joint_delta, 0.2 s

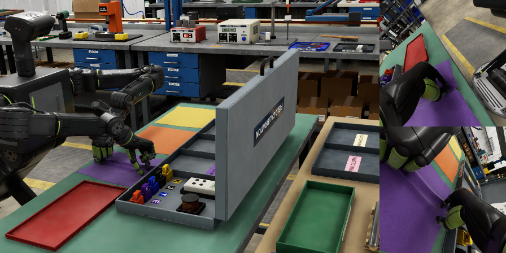R joints 102 30 -110 101 -79 34 151, 483 -1 15, 26 1 -96, 0 100 1, 13, tips 14 28 124, 15 68 126, 6 43 74, -10 40 65, -21 39 59. L joints 88 40 -94 126 93 -50 -4, 302 11 12, -8 0 -100, 0 100 0, 0, tips 16 -40 122, 17 -55 123, 7 -44 67, -10 -40 60, -21 -40 54. Torso joints 295. Base. Camera 1275 -1210 679, -42 84 -34, 90 44 -5

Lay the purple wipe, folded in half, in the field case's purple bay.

R496500498498500500497487t502516496i502485496m500500497r500500498l500500498 L498500499499499500499500t499504502i499497502m500500499r499499498l500500499 B500500500
